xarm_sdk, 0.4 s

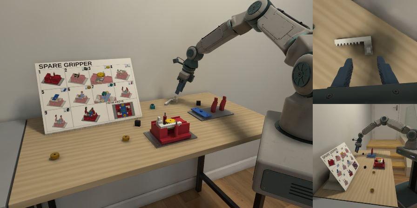R 618 -392 75, 34 1 -94, 4 -100 0, 44. Base. Camera 171 670 415, 46 -82 -34, -87 -49 1
arm.set_servo_cartesian([618.0, -392.4, 74.7, -179.9, -20.1, 2.1])
arm.set_gripper_position(340)
base.move(0.0, 0.0, 0.0)

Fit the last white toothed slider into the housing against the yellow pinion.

arm.set_servo_cartesian([622.9, -401.5, 62.2, -180.1, -20.6, 2.5])
